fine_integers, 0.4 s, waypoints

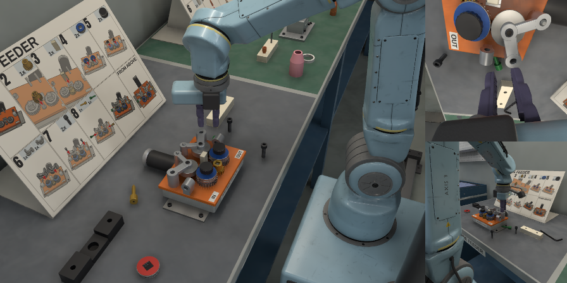R 386 97 98, 0 0 -100, 92 38 0, 19. Camera 63 773 698, 33 -68 -66, -91 -41 -3
38590,9722,9825,-17425,-26137,-15,1858

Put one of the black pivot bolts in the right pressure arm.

37655,1382,6383,-17967,-25759,-58,2358
